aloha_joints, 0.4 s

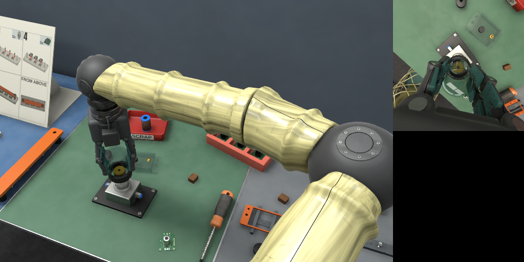R joints 108 36 74 103 -76 -81 -135, 733 -82 959, 0 1 -100, 33 -94 -1, 47. Torso joints 573. Camera 156 -339 1613, 72 9 -68, 12 -99 -1
[1.893, 0.621, 1.286, 1.796, -1.331, -1.422, -2.361, 0.42, 0.573]

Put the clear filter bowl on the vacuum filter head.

[1.853, 0.621, 1.289, 1.801, -1.367, -1.409, -2.551, 0.33, 0.573]
